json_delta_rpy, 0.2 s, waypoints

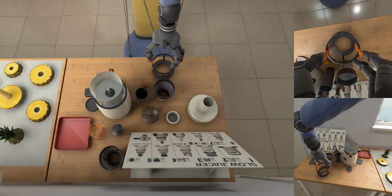R 579 47 105, 19 -1 -98, 19 98 3, 95, tips 0 -65 177, 15 64 178, -15 42 178. Base. Camera 1046 -14 855, -35 -2 -94, -1 100 -2

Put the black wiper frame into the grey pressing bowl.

{"arm": {"position": {"x": 11.0, "y": -12.1, "z": 45.5}, "grip": 0.52, "thumb": {"thumb_x": 0.0, "thumb_y": 14.1, "thumb_z": 0.1}, "index": {"index_x": 0.0, "index_y": -19.5, "index_z": 0.1}, "middle": {"middle_x": 0.0, "middle_y": 0.1, "middle_z": 0.4}}, "base": {"forward": -0.4, "left": -0.2, "turn_left": 0.0}}
